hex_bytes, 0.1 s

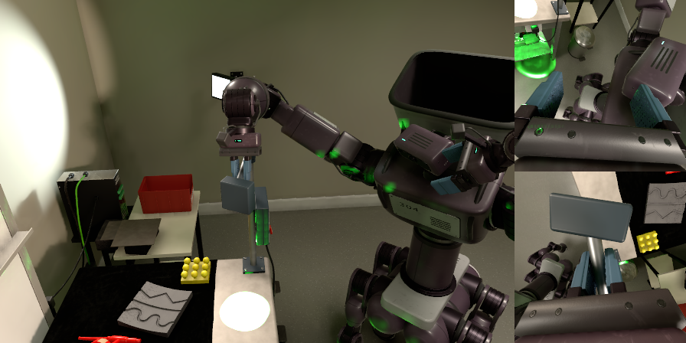R -51 462 829, 0 93 -37, -99 5 13, 16. L 415 430 773, -53 61 59, 50 -34 80, 94. Camera 862, -1 48 88, 100 3 0

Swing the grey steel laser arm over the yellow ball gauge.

7FE85D7FA7BA80A8B0DF6800800800800800800000
